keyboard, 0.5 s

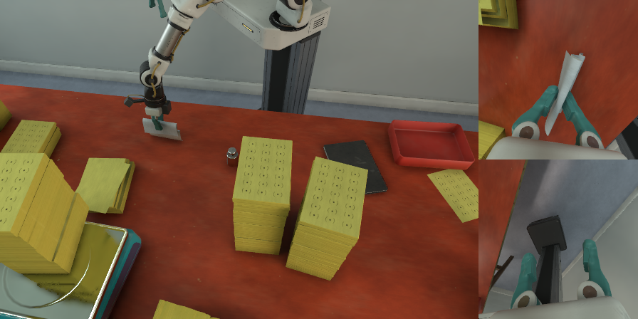R -304 657 1173, 0 100 0, -60 0 80, 72. L -276 843 769, -3 98 -17, 19 18 97, 1. Camera 1693, -1 80 59, 100 1 0

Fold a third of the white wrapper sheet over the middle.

L> a1 r16 s12 k19 j4 x1
